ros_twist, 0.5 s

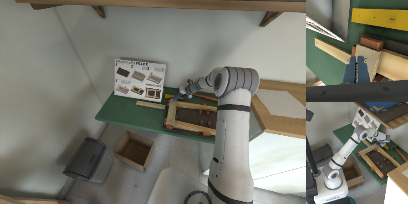R 605 337 894, -16 62 -77, 42 -66 -62, 2. Base. Head 29 47. Camera -9 187 1508, 60 33 -73, 49 -87 0

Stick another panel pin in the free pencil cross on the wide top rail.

twist: {linear: {x: 0.000, y: -0.002, z: -0.005}, angular: {x: 0.00, y: 0.00, z: 0.00}}
gripper: {position: 0.000}
cmd_vel: {linear: {x: 0.000, y: 0.000}, angular: {z: 0.000}}
head: {pan: 0.00, tilt: 0.00}
